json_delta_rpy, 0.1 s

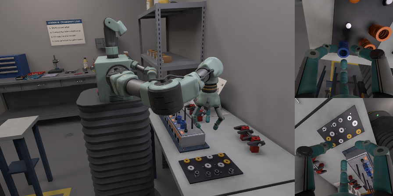R 390 -394 235, 0 0 -100, -50 87 0, 59, tips 0 -38 146, 32 19 146, -32 19 146. L 323 440 59, 0 0 -100, 64 -77 0, 39, tips 0 27 147, 24 -13 147, -24 -14 146. Base. Camera 34 -1056 625, 15 93 -34, 98 -18 -6

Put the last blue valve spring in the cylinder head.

{"right": {"position": {"x": 0.3, "y": 0.0, "z": -0.1}}, "left": {"position": {"x": 0.4, "y": 0.6, "z": -1.1}, "rotation": {"roll": 0.0, "pitch": 0.2, "yaw": 0.0}, "grip": 0.19, "middle": {"middle_x": -2.5, "middle_y": -1.7, "middle_z": 0.0}}}
